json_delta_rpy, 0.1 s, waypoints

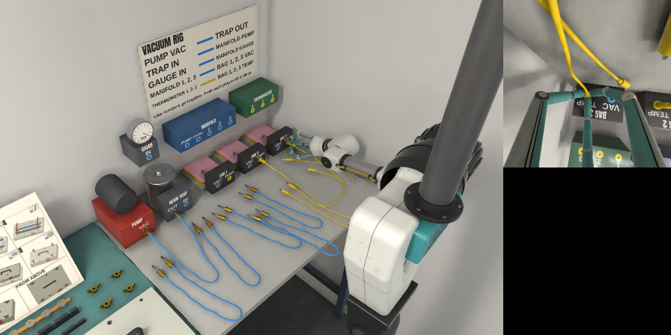R 680 -608 34, 87 -14 -47, 31 90 32, 6, tips 0 -11 198, 9 5 198, -6 5 197. Base. Camera -149 555 1101, 51 -57 -64, -74 -67 0

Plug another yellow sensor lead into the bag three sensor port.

{"arm": {"position": {"x": 7.9, "y": -1.3, "z": -0.7}, "rotation": {"roll": 0.1, "pitch": 0.5, "yaw": -0.1}, "grip": 0.12, "thumb": {"thumb_x": 0.0, "thumb_y": 19.9, "thumb_z": -8.0}, "index": {"index_x": -26.9, "index_y": -18.0, "index_z": -13.9}, "middle": {"middle_x": 21.6, "middle_y": -14.0, "middle_z": -10.8}}, "base": {"forward": 0.0, "left": 0.4, "turn_left": 0.0}}
